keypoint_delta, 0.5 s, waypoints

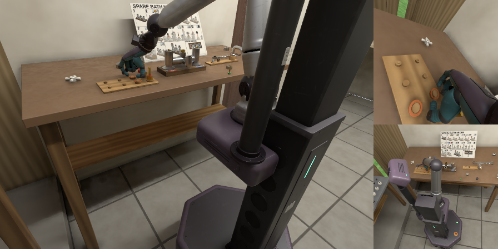R -209 301 824, 0 100 0, -92 0 38, 23, tips 17 21 106, 17 74 108, 6 43 74, -9 40 66, -21 39 60. Base. Camera 1151, 3 53 85, 100 -5 0

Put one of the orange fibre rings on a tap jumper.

R500500500491499503508499496t500505500i501491500m500500500r500500500l501500500 B500500500
